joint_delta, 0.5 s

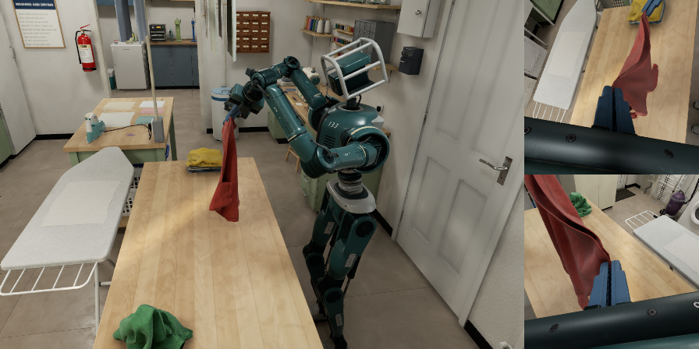R joints 149 46 -145 111 151 -14 -50, 532 -132 1278, 58 65 -48, 81 -51 28, 2. L joints 99 37 -48 82 98 -92 -46, 530 138 1405, 39 -61 -69, -88 -4 -47, 2. Torso joints 497. Base. Camera 662 1352 1790, -17 -87 -46, -98 18 2

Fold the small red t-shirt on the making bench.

R521528626421398216528498 L486547503578512481582498 T501 B500500500
